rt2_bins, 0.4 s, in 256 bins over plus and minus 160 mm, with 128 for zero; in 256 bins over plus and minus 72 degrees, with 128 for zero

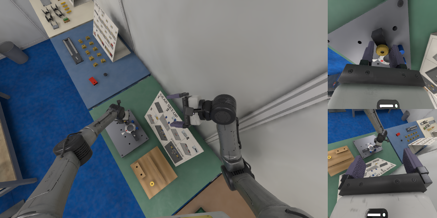R 391 -53 515, 22 85 -47, 85 6 52, 94. L 515 254 67, 0 0 -100, -4 -100 0, 40. Base. Camera 216 -4 989, 36 -3 -93, -8 -100 0

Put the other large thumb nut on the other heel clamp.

0 128 128 128 128 128 128 0 104 118 145 128 128 134 147 128 128 128
